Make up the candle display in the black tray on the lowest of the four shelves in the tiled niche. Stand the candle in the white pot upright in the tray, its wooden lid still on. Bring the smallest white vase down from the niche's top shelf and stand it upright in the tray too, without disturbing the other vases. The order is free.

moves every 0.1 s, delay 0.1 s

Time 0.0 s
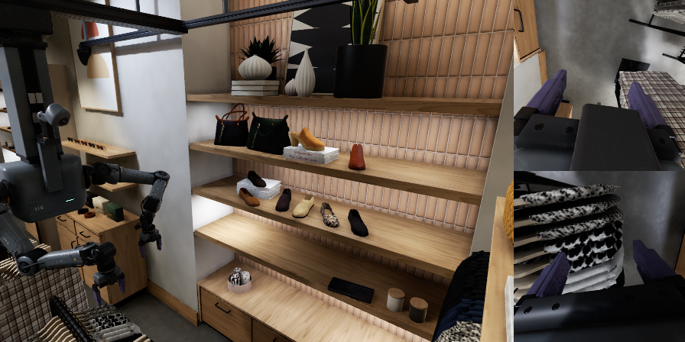C515 R341715528499600499563501578094e254680544 L348721630501600499439500421094e348635700

hold
B503500503
B509502510
B518504519
B528506529
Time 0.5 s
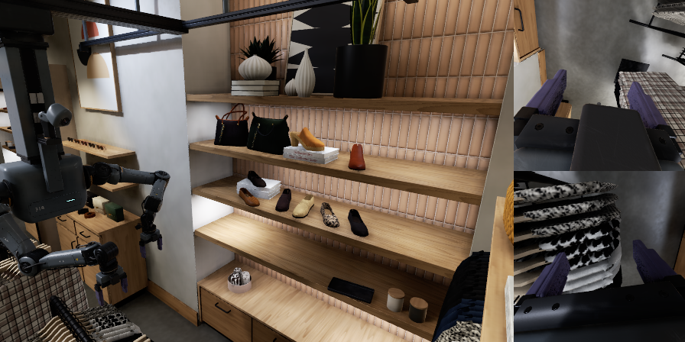C515 R347716530499600499561501579094e260680543 L351721632501600499441500419094e349635701

B536508538
B544510546
B550512553
B555513559
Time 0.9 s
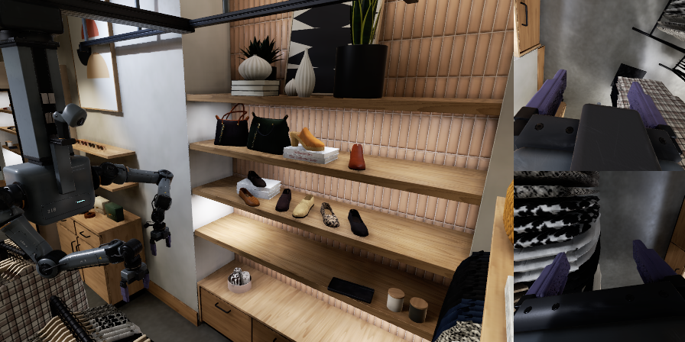C515 R375715538500600499549501587094e286680539 L365721639501600499452500412094e353635708

B560515564
B563516567
B565517569
B566517570
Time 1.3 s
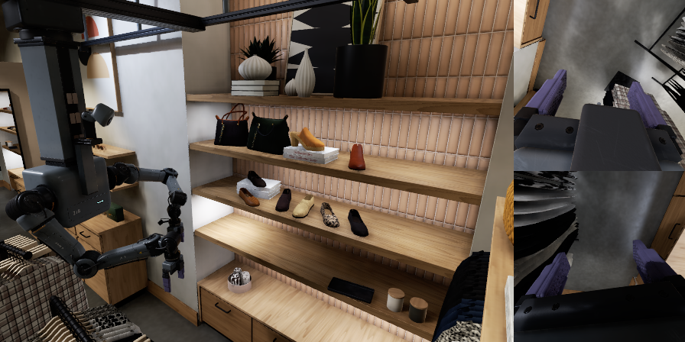C515 R413715557500600499531501595094e326680541 L383721655501600500471500404094e357635720

B566517570
B564516568
B560515565
B556514560
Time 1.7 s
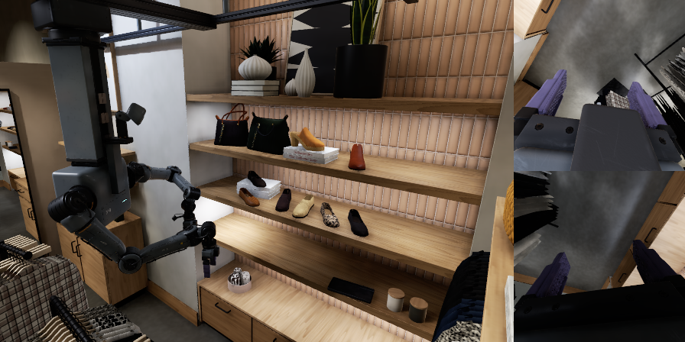C515 R448715585500600499510501599094e366680551 L398720674501600500492500400094e359635732

B551512555
B544511548
B537509540
B530506531
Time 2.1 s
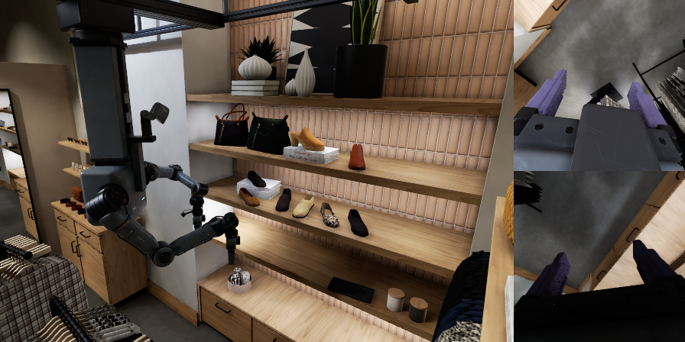C515 R468715610500600499495501600094e393680563 L405720690501600500507500400094e358635742

B521504522
B512502513
hold
B502496503
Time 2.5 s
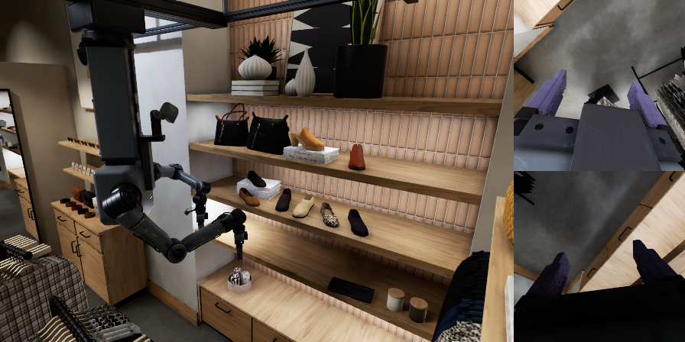C515 R474715617500600499490501600094e401680567 L407720695501600500512500401094e358635744

B505490507
B510483512
B513478517
B517472521
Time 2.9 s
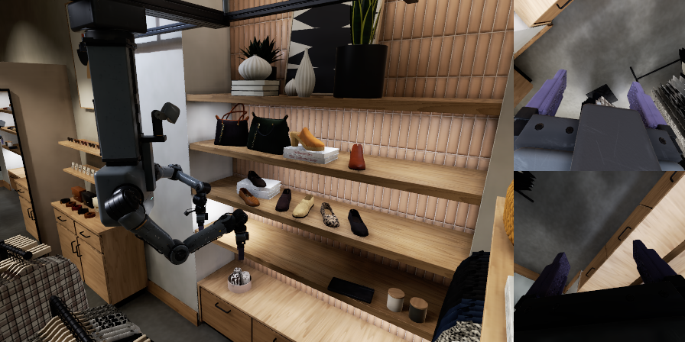C515 R477715616500600499487501599094e406680563 L408721691501600500515500401094e357635739

B520467525
B523463528
B525459532
B527455535
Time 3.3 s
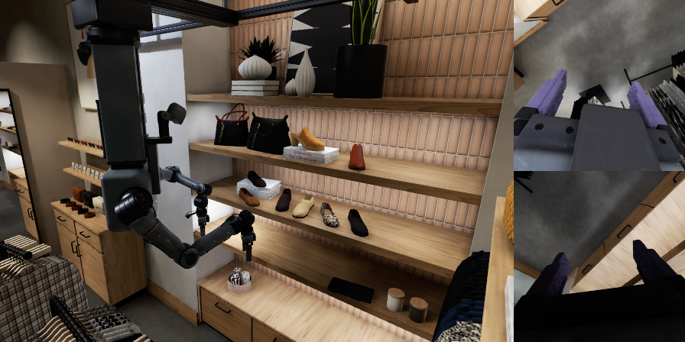C515 R487715613501600499479501598094e421680554 L412720682501600500523500403094e357635725

B530451538
B533447540
B534444542
B535443544
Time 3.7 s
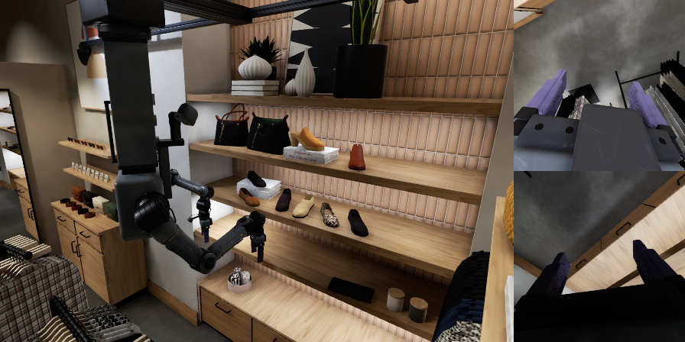C515 R502715610501600499467501594094e443680544 L419720669501600500535500406094e359635705

B536442546
B538440547
B538439547
B538439547
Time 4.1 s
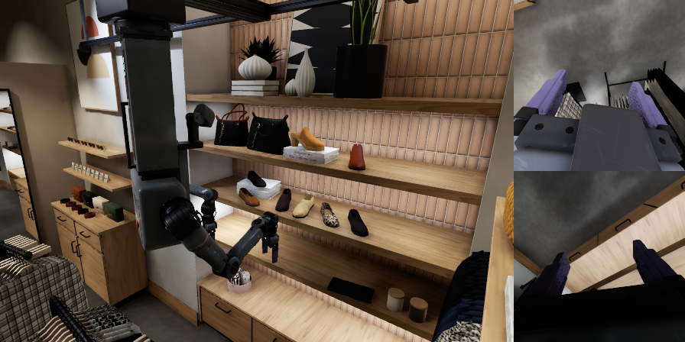C515 R519715609501600499454501589094e470680535 L429721656501600500548500412094e364635683

B537440546
B537441545
B536443544
B534445543
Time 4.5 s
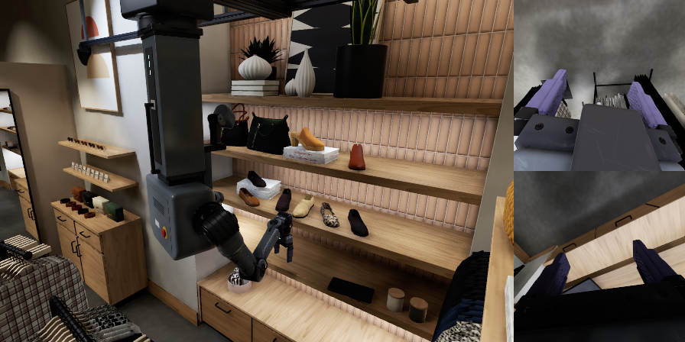C515 R536715611501600499442501581094e498680531 L440721644501600501560500420094e372635662

B532448541
B530451538
B528454535
B525458532
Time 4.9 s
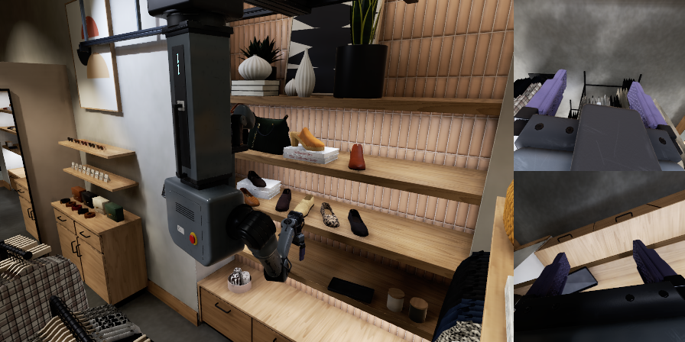C515 R550715614501600499433501574094e522680530 L451721636501600501569500428094e381635646

B522463529
B519468525
B516473521
B513478517
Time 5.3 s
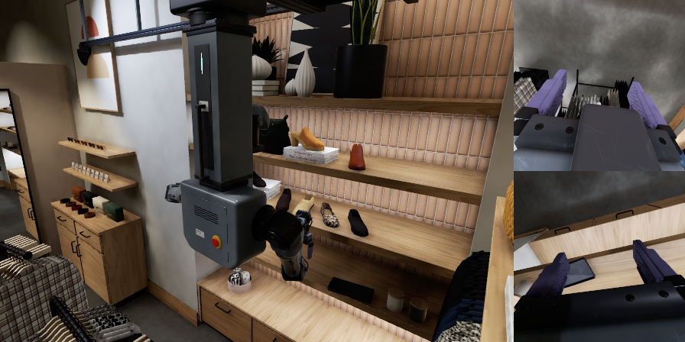C515 R559715617501600499427501568094e537680531 L458721631501600501575500433094e388635635

B510483512
B506489508
B503495504
hold
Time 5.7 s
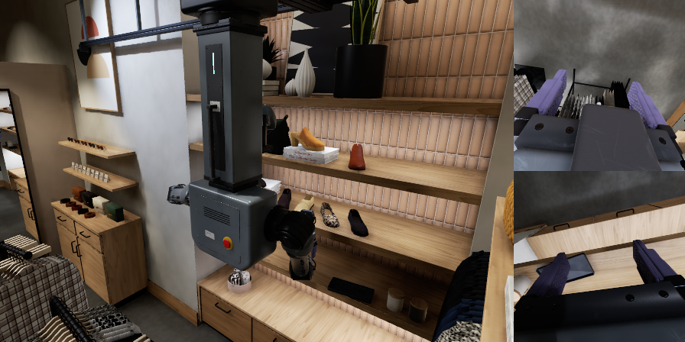C515 R562715618501600499425501566094e543680532 L461721629501600501576500435094e391635632

hold
hold
hold
R506499497501497497500
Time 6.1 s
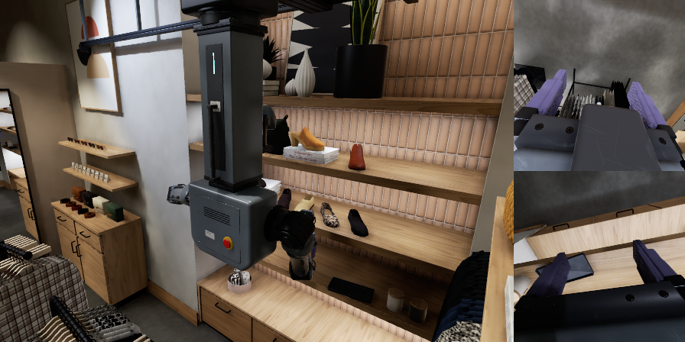C515 R562715618501600499425501566094e543680532 L461721629501600501576500435094e391635632

R512498493502494494500
R518497489503491491500
R523497487503489489500
R525497486503487488500
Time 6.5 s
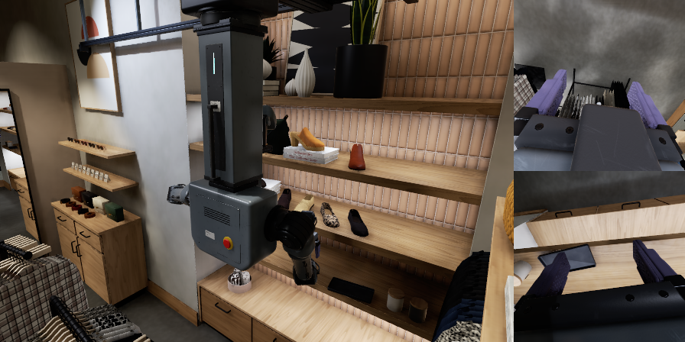C515 R570714614514599504418509556094e548683525 L461721629501600501576500435094e391635632

R524497486502487488500
R522497487501487488500
R521496488500487487500
R521496487499487487500
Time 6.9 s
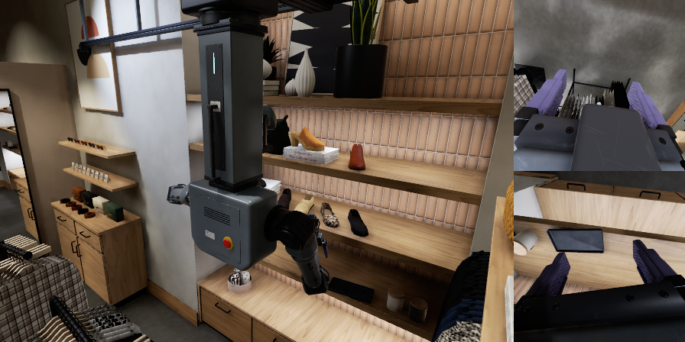C515 R580712609531594511411525539094e557685515 L461720629501600501576500435094e391635632

R521496487499487488500
R521496487498487488500
R521495487497487488500
R521494488497487488500
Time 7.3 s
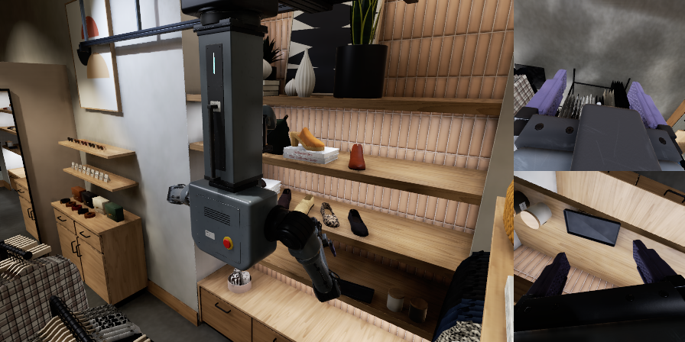C515 R589710603546588516412542520094e567684506 L461721629501600501576500435094e391635632

R520495488496488488500
R519495489496488488500
R519495489496488488500
R519495489495488488500
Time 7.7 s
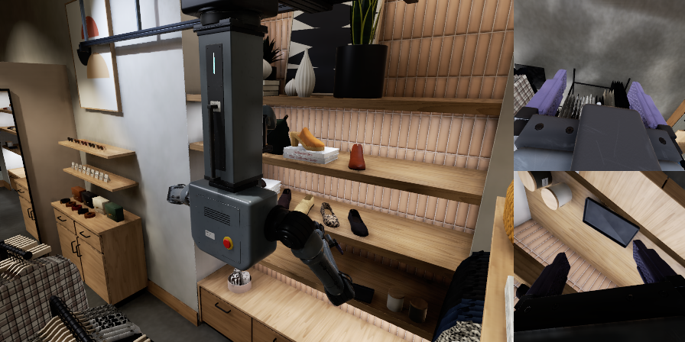C515 R597708598558579521419559501094e577680497 L461721629501600501576500435094e391635632

R520495490494488488500
R519494491494487488500
R518495490494488488500
R517496489493488488500
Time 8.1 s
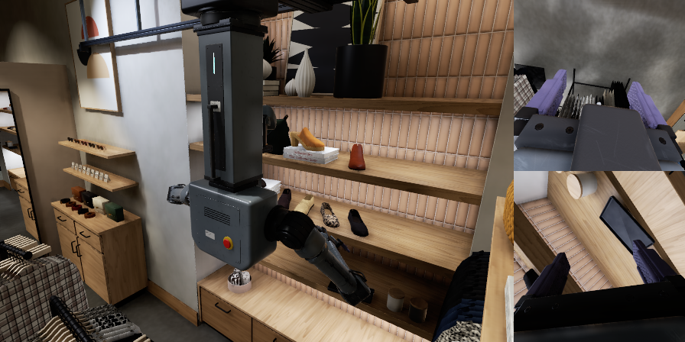C515 R605706593568569525434572480094e588672490 L461721629501600501576500435094e391635632

R517496489493488488500
R517497489493489489500
R517496490492489489500
R516496490492488489500
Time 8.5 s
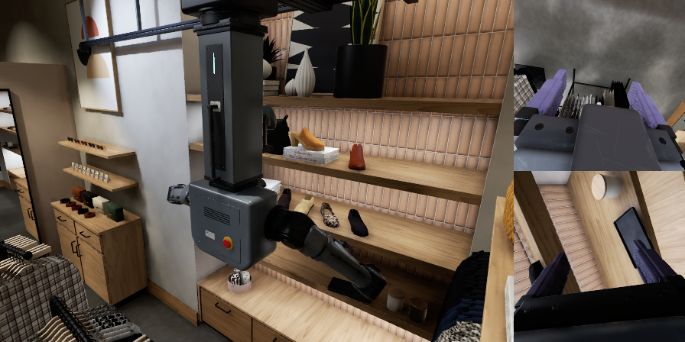C515 R613704589574560531453579461094e598660485 L461721629501600501576500435094e391635632

R516497489492488489500
R516497489492489489500
R515496490491489489500
R515496491491489489500
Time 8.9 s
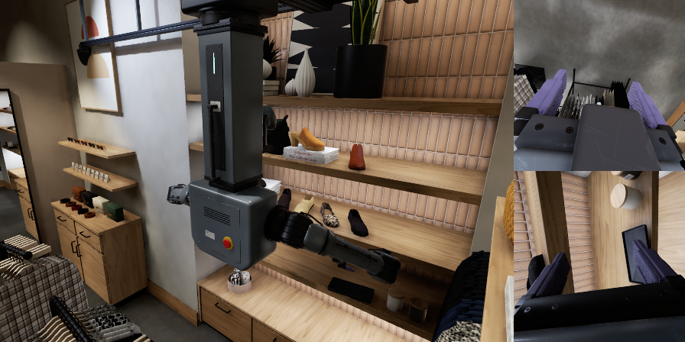C515 R619702584578550538475579445094e608642484 L461721629501600501576500435094e391635632

R515496490491490489500
R515496490491490489500
R515498490490489489500
R515498490490489489500
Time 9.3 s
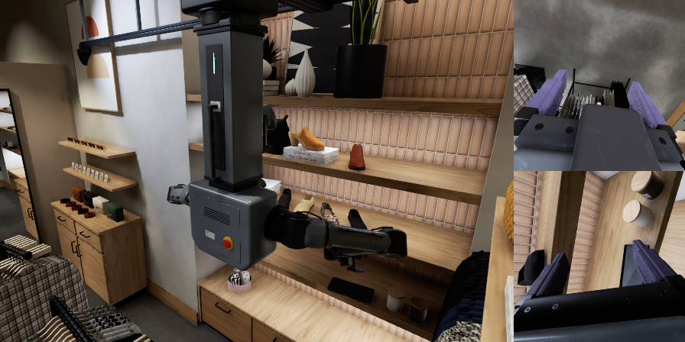C515 R626701580579542544499573432094e613621490 L461721629501600501576500435094e391635632

R515498490490490489500
R511500492492492492500e500482507 Le499500500
R508499493494495494500e503509485
R507500491495496495500e502519478
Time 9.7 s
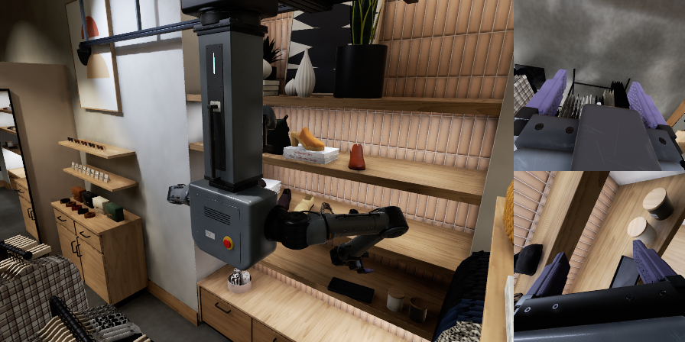C515 R631700577579538549517564425094e613612493 L461720629501600501576500435094e391635632

R508498493496496495500e501515484
R510497494495494492500e499512489
R513497492492491490500e501509487
R515496490491490489500e501506484
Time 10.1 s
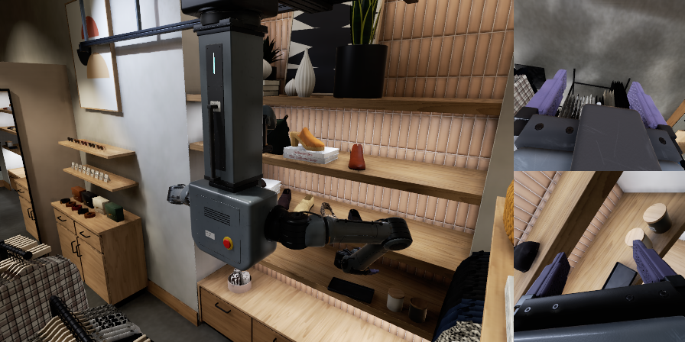C515 R635699573578534553531554421094e613618486 L461721629501600501576500435094e391635632

R515495490490490488500e500505482
R514497491490490488500e499505481
R514496491490490488500e499502481
R514496490490489489500e499499478
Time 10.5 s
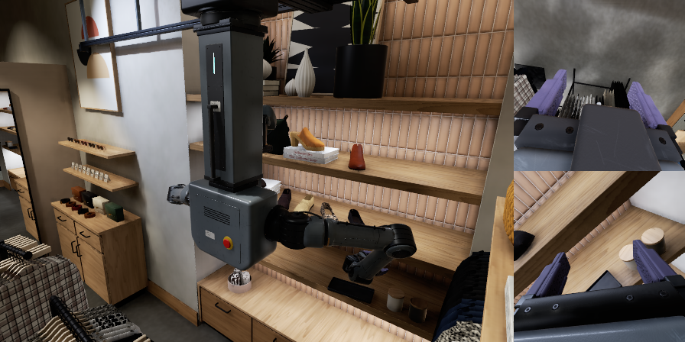C515 R642697569574529560551534421094e613619477 L461721629501600501576500435094e391635632

R514497490490489489500e499500479
R514497491490490489500e497498479
R513497492490490489500e497501479
R511497492492491490500e496501480
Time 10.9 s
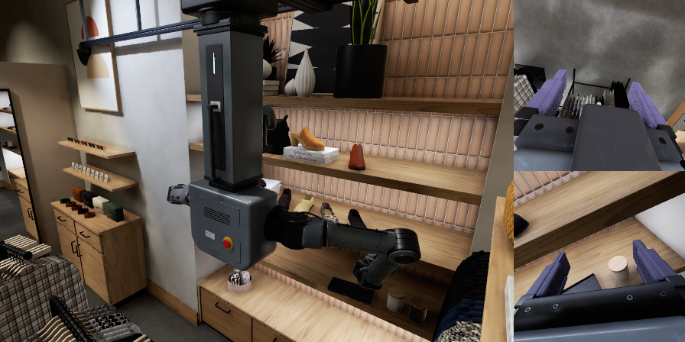C515 R648695565569527567567512427094e612619468 L461720629501600501576500435094e391635632

R508499493494493493500e497501485
R505499496496496496500e498499491
Re499499496
hold
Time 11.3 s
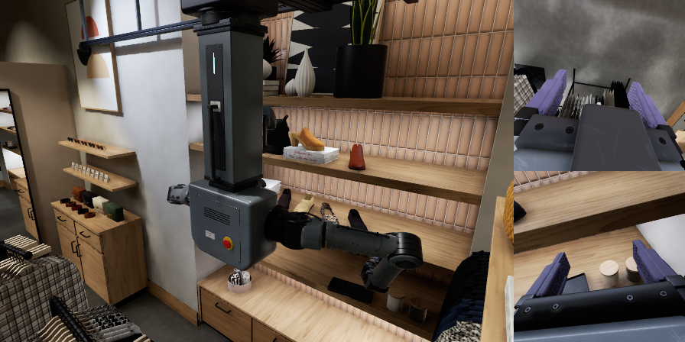C515 R651695563566526570572502431094e611619463 L461720629501600501576500435094e391635632

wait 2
R500501500 L500501500
R500505500e500505500 L500505500e500504500
R500510500e500511500 L500510500e500510500
R499514500e500515500 L500514500e500515500
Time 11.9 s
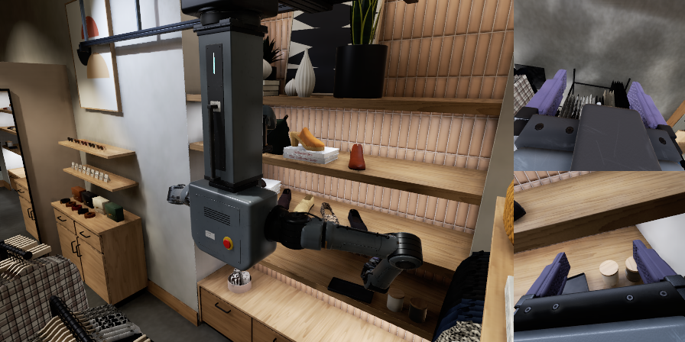C515 R651697563566526570572502431094e611621463 L461722629501600501576500435094e391637632

R500517500e500518500 L500517500e500518500
R500522500e500521502 L500522500e500520500
R500525500e501523504 L500524500e500521500
R500523500e500522502 L500523500e500521500
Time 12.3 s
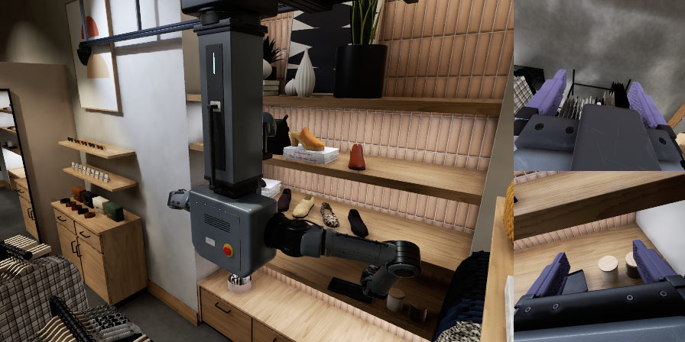C515 R650706563566526570572502431094e611630464 L461731629500600501576500435094e391646632

R500520500e500521500 L500520500e500521500
R500521500e500521500 L500521500e500521500
R500522500e500522500 L500521500e500521500
R500521500e500521500 L500521500e500521500
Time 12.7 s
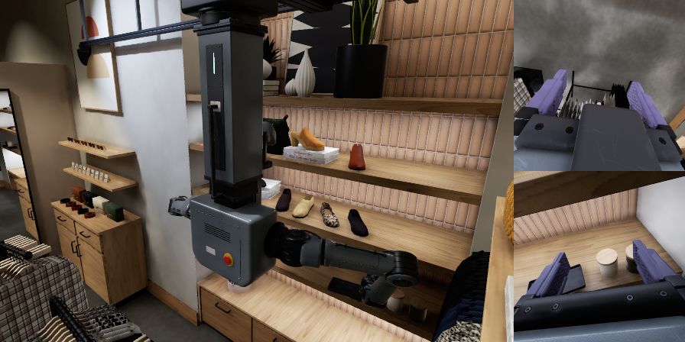C515 R650716563566526570572502431094e611639464 L461741629501600501576500435094e391655632

R500521500e500521500 L500521500e500521500
R500521500e500522500 L500522500e500522500
R500522500e500522500 L500522500e500522500
R500520500e500521499 L500520500e500521500
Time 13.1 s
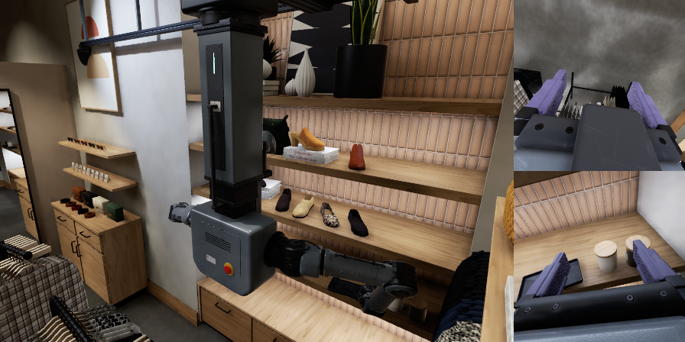C515 R650725563566526570572502431094e611649464 L461750629501600501576500435094e391665632

R500520500e500521500 L500520500e500521500
R500521500e500521500 L500521500e500521500
R500522500e500522501 L500522500e500521500
R500520500e500520500 L500520500e500520500
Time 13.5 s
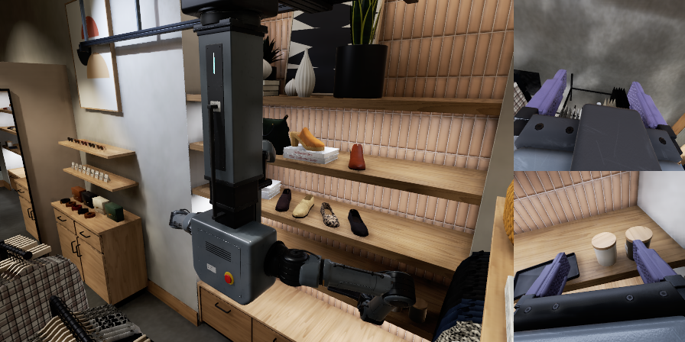C515 R650734563566526570572502431094e611658464 L461760629501600501576500435094e391674632

R500519500e500520499 L500519500e500520500
R500521499e500521500 L500521500e500521500
R500521500e500521500 L500520500e500521500
R500520500e500521500 L500521500e500521500
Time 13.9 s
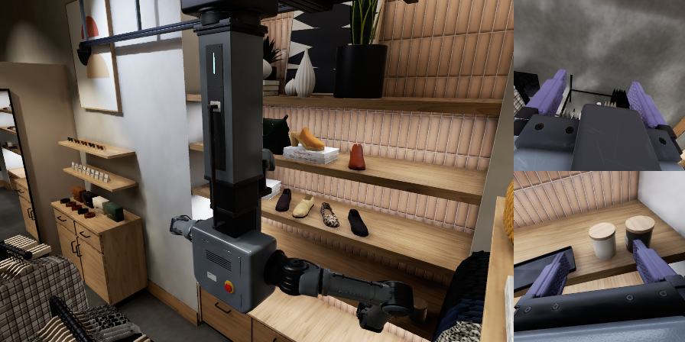C515 R650744563566526570572502431094e611667464 L461769629501600501576500435094e391683632

R500519500e500520500 L500520501e500520500
R500520500e500520500 L500520500e500520500
R500520500e500521500 L500520500e500520500
R500518500e500519499 L500518500e500519500
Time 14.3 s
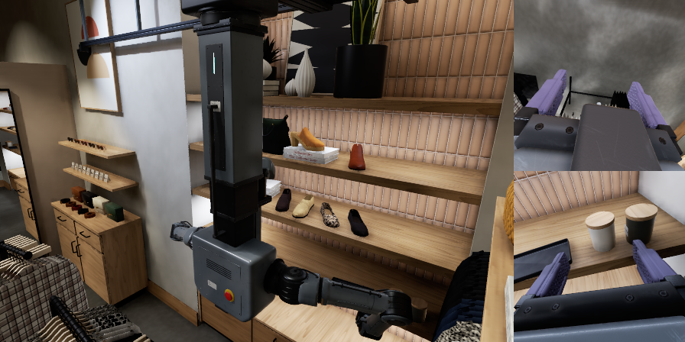C515 R650752563566526570572502431094e611676464 L461778629501600501576500435094e391692632

R500514500e499517496 L500513500e500517501
R500509500e499512497 L500508500e500512501
R500504500 L500504500
hold
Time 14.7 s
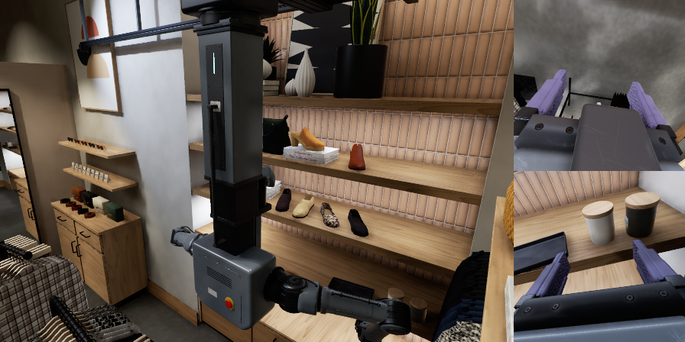C515 R650758563566526570572502431094e611681463 L461783629501600501576500435094e391697632

hold
hold
hold
R505503505500500500496e500505502
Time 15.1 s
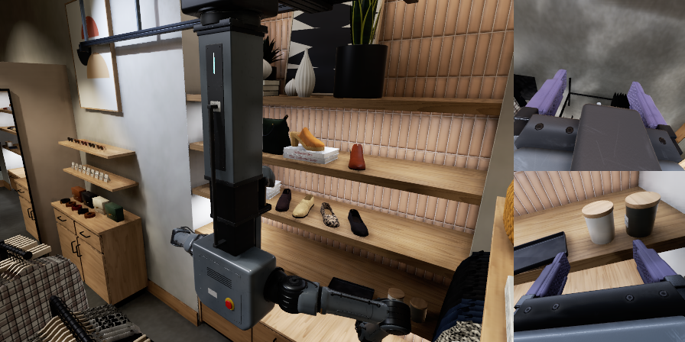C515 R650758563566526570572502431094e611681463 L461783629501600501576500435094e391697632

R510505510e500508504
R515507515500501500500e501511510
R520508519e501515513
R521509522500501500500e500517513
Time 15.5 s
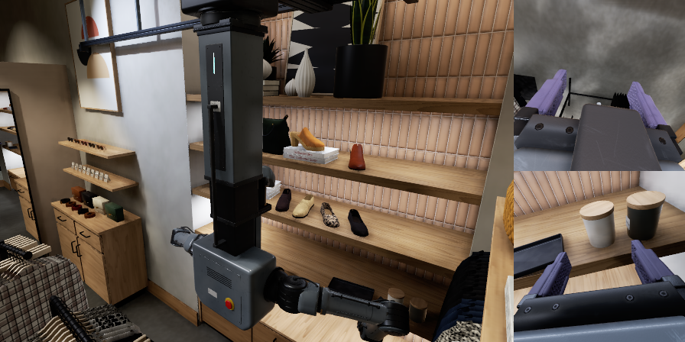C515 R657760569567526570572502430090e611686467 L461783629501600501576500435094e391697632

R520509523500502500500e500518517
R520509523e500514520
R521508523500501500500e501510525
R521508522500501500500
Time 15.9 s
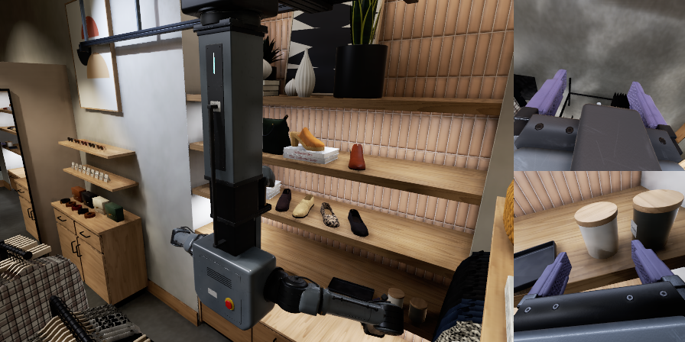C515 R666764579568526568570502429090e611692476 L461783629501600501576500435094e391697632

R520509520500502500500
R516508516
R512505512
R507503506
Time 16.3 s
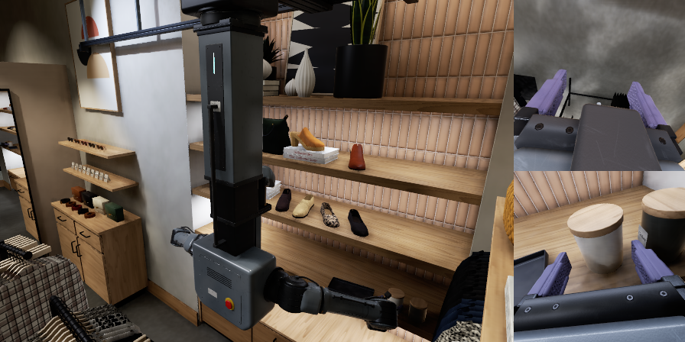C515 R674768587569526567569503428090e611696485 L461783630501600501576500435094e391697632

hold
hold
hold
R502500502
R505501505
